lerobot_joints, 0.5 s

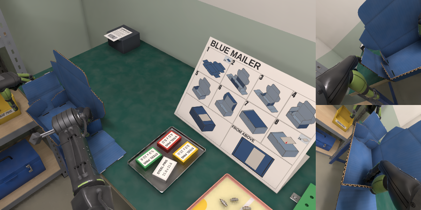R joints 42 34 -57 100 37 -55 4, 527 -87 818, 24 -8 -97, 66 74 10, 0, tips 9 37 124, 23 44 123, 6 50 124, -10 43 54, -22 42 51. L joints 15 20 -17 113 12 -62 14, 540 170 872, 37 -7 -93, -91 17 -37, 96, tips 15 8 124, 23 -104 125, 7 -102 125, -9 -40 66, -21 -39 60. Torso joints 412. Base. Camera 106 -575 1506, 65 32 -69, 44 -90 0
{"right_j1.pos": 42.1, "right_j2.pos": 33.7, "right_j3.pos": -57.0, "right_j4.pos": 99.6, "right_j5.pos": 36.7, "right_j6.pos": -55.1, "right_j7.pos": 3.9, "right_grip.pos": 0, "right_thumb_x.pos": 9.0, "right_thumb_y.pos": 37.2, "right_thumb_z.pos": 123.9, "right_index_x.pos": 22.7, "right_index_y.pos": 44.3, "right_index_z.pos": 123.4, "right_middle_x.pos": 5.5, "right_middle_y.pos": 50.3, "right_middle_z.pos": 123.8, "right_ring_x.pos": -9.7, "right_ring_y.pos": 43.1, "right_ring_z.pos": 53.7, "right_little_x.pos": -22.1, "right_little_y.pos": 41.9, "right_little_z.pos": 50.5, "left_j1.pos": 15.0, "left_j2.pos": 19.7, "left_j3.pos": -16.5, "left_j4.pos": 112.6, "left_j5.pos": 11.8, "left_j6.pos": -62.4, "left_j7.pos": 14.5, "left_grip.pos": 100, "left_thumb_x.pos": 14.9, "left_thumb_y.pos": 8.1, "left_thumb_z.pos": 124.2, "left_index_x.pos": 22.9, "left_index_y.pos": -103.7, "left_index_z.pos": 124.7, "left_middle_x.pos": 6.5, "left_middle_y.pos": -102.3, "left_middle_z.pos": 125.2, "left_ring_x.pos": -9.5, "left_ring_y.pos": -40.0, "left_ring_z.pos": 65.6, "left_little_x.pos": -21.4, "left_little_y.pos": -38.5, "left_little_z.pos": 59.5, "t1.pos": 412.0, "forward.pos": 0.0, "left.pos": 0.0, "turn_left.pos": 0.0}

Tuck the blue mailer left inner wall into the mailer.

{"right_j1.pos": 41.1, "right_j2.pos": 34.1, "right_j3.pos": -57.0, "right_j4.pos": 96.7, "right_j5.pos": 39.3, "right_j6.pos": -52.7, "right_j7.pos": 2.3, "right_grip.pos": 0, "right_thumb_x.pos": 17.0, "right_thumb_y.pos": 60.6, "right_thumb_z.pos": 114.8, "right_index_x.pos": 20.6, "right_index_y.pos": 38.8, "right_index_z.pos": 120.8, "right_middle_x.pos": 5.0, "right_middle_y.pos": 42.2, "right_middle_z.pos": 119.6, "right_ring_x.pos": -9.9, "right_ring_y.pos": 42.9, "right_ring_z.pos": 55.9, "right_little_x.pos": -21.6, "right_little_y.pos": 41.5, "right_little_z.pos": 51.3, "left_j1.pos": 12.6, "left_j2.pos": 11.9, "left_j3.pos": -22.1, "left_j4.pos": 115.5, "left_j5.pos": 0.3, "left_j6.pos": -62.9, "left_j7.pos": 17.2, "left_grip.pos": 100, "left_thumb_x.pos": 14.8, "left_thumb_y.pos": 8.9, "left_thumb_z.pos": 123.7, "left_index_x.pos": 25.1, "left_index_y.pos": -102.2, "left_index_z.pos": 125.6, "left_middle_x.pos": 6.5, "left_middle_y.pos": -102.1, "left_middle_z.pos": 125.2, "left_ring_x.pos": -9.6, "left_ring_y.pos": -39.9, "left_ring_z.pos": 65.4, "left_little_x.pos": -21.3, "left_little_y.pos": -39.3, "left_little_z.pos": 59.3, "t1.pos": 411.4, "forward.pos": 0.1, "left.pos": 0.2, "turn_left.pos": 0.1}
